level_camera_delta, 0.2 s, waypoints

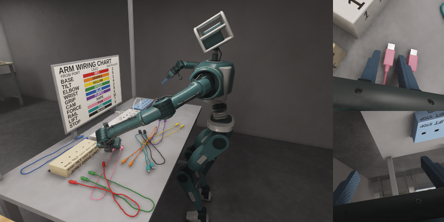R -2 392 1627, -61 77 19, -31 0 -95, 110. L -277 583 846, -2 75 66, 100 0 3, 30. Base. Camera 598, 1 39 92, 100 -3 0

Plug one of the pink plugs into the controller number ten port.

R500500500 L500501501500500500471 B500500500
